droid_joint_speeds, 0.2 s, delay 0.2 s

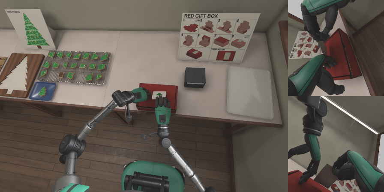R joints 17 22 -40 116 117 37 -103, 560 -37 978, 90 15 -41, 40 6 91, 0, tips 15 43 124, 21 53 125, 4 53 125, -12 47 120, -28 51 109. L joints 62 31 -51 94 54 -73 -28, 582 78 904, 28 23 -93, -38 92 12, 70, tips 15 -5 124, 21 -90 125, 4 -89 125, -12 -90 122, -28 -91 109. Torso joints 238. Base. Camera 267 -93 1764, 36 16 -92, 13 -98 -12

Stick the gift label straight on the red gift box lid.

[0.08, -0.07, 0.00, -0.12, -0.01, 0.01, 0.00, 1.00, 0.000, 0.000, 0.000, 0.000, 0.000, 0.000, 0.000, 0.000, 0.000, 0.000, 0.000, 0.000, 0.000, 0.000, 0.000, 0.09, -0.01, 0.01, -0.02, 0.10, -0.11, -0.11, 0.27, 0.000, 0.000, 0.000, -0.002, 0.005, 0.004, 0.000, 0.000, 0.000, 0.000, 0.000, 0.000, 0.000, 0.000, 0.000, 0.000, 0.000, 0.000, 0.00]
